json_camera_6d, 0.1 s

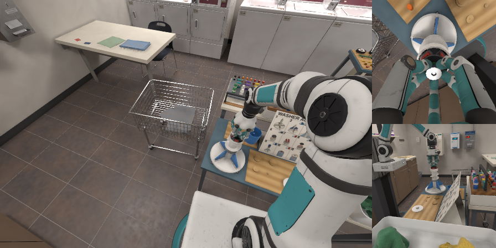R 279 47 778, 0 62 79, -40 72 -56, 24, tips 0 -20 146, 19 -6 146, 12 16 146, -12 17 145, -19 -7 146. Base. Camera 1645, 0 -62 -79
{"arm": {"position": [0.279, 0.047, 0.778], "rotation": [0.915, 0.316, -0.250, -0.402, 0.722, -0.563], "gripper": 0.024, "thumb": [0.000, -0.020, 0.146], "index": [0.019, -0.006, 0.146], "middle": [0.012, 0.016, 0.146], "ring": [-0.012, 0.017, 0.145], "little": [-0.019, -0.007, 0.146]}, "base": [0.000, 0.000, 0.000]}

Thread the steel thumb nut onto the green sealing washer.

{"arm": {"position": [0.279, 0.048, 0.778], "rotation": [0.704, 0.557, -0.441, -0.710, 0.556, -0.433], "gripper": 0.010, "thumb": [0.000, -0.012, 0.142], "index": [0.008, -0.002, 0.140], "middle": [0.007, 0.006, 0.140], "ring": [-0.007, 0.007, 0.140], "little": [-0.009, -0.002, 0.140]}, "base": [0.000, 0.000, 0.000]}
